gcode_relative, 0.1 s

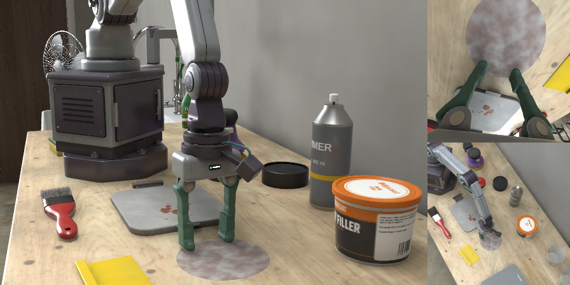R 373 -276 17, 0 0 -100, -58 -81 0, 46. Camera 678 -862 299, -44 87 -22, 89 45 0

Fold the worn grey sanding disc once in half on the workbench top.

G4 P0
